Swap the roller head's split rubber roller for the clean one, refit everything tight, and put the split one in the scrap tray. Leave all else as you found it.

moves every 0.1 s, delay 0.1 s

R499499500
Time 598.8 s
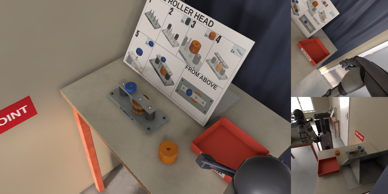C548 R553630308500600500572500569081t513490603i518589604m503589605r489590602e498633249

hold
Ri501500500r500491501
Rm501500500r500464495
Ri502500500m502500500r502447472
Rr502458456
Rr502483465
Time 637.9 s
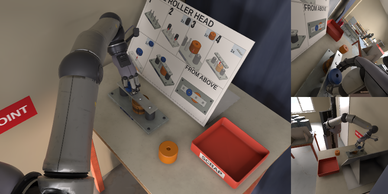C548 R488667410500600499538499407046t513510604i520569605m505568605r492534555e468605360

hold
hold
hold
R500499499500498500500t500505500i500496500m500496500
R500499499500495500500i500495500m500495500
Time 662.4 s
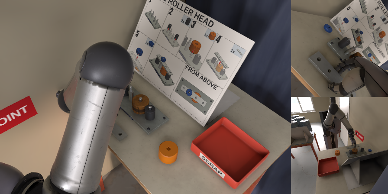C548 R470685390501600500576499565034t512516604i521562605m506562605r491536547e484582339

Rt500483500i500518500m500518500r501498505
Rr501498506
Ri499508500r500499504
Rr500500503
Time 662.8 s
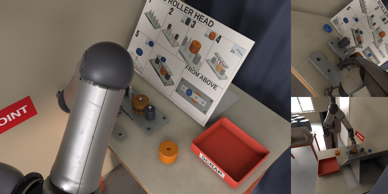C548 R470685390501600500576499565066t512500605i521578605m506579605r492534553e484582339

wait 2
R499499500
R499497500
R499490500
R500480500
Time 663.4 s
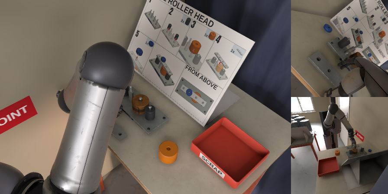C548 R469685390501600500576499565069t512498604i520580606m506580605r492534555e484581339

R505468501
R511460503
R524456507
R537457511e529493466
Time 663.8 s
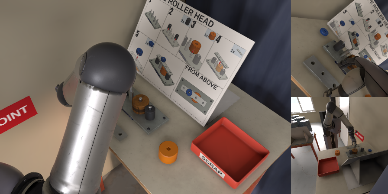C548 R472675390501600500576499565069t512498604i520580606m506580605r492534555e487577331

R549465516e533501471
R556476518e533507478
R554490518
R545502517
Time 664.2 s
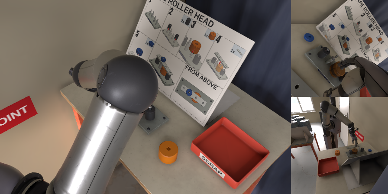C548 R486665395500600500576500565069t512498604i520580606m506580605r492534555e497578323

R531516513
R519526509
R509530506
R503527503
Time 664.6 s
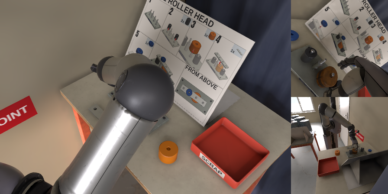C548 R497670399500600500576500565069t512498604i520580606m506580605r492534555e500582326

R499519501
R498510500
hold
hold
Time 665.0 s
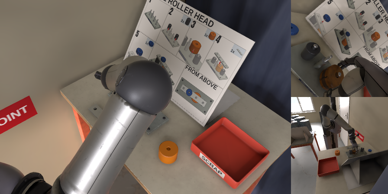C548 R497676400501600500576500565069t512498604i520580606m506580605r492534555e499583329

hold
R499500501t500504500i500497500m500496500
R498500502t500505500i500496500m500495500e503503502
Rt500505500i500496500m500495500
Rt500505500i500496500m500495500
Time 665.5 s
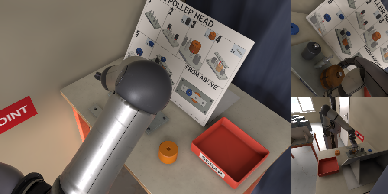C548 R497676400501600500576499565060t512503604i520576606m506575605r492534555e500584330

Rt500505500i500496500m500495500
Rt500505500i500496500m500495500
Rt500504500i500496500m499500500
Rt500499500i500496500
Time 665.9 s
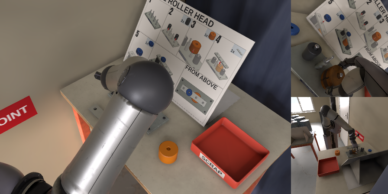C548 R497676400501600500576499565052t512507604i520571606m505572605r492534555e500584330

Rt500504500i500499500m500497500
Rt501513499i500495500m500493499r500500498
Rt501522497i499491499m500489498
Rt501522497i499490499r500500498
Rt501523497i499488499m500488498r500500498
Rr500500498
Rt502523496m500488498r500500498
Rr500500498
R499498500
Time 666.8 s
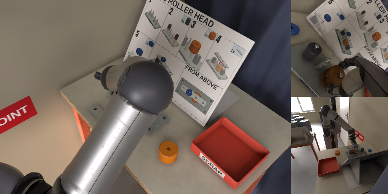C548 R497676400501600500576499565049t512509604i520571605m505571605r492534550e500584330

R499491500r500500498
R499481500
R498469499
R497462498r500501498
R499460498
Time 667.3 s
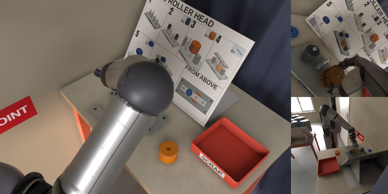C548 R497671400501600500576499565049t513509604i520571605m505571605r492534549e500581326

R502464497
R510471493e509496478
R520479487r500501500
R534488479
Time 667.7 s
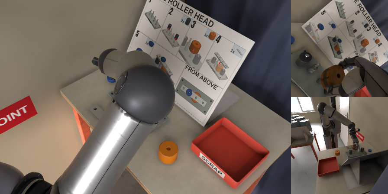C548 R498660399501600500576499565049t513509604i520571605m505571605r492535547e502579319

R545495472
R554503466e530513456
R557508463e531518454
R550510467e527519459
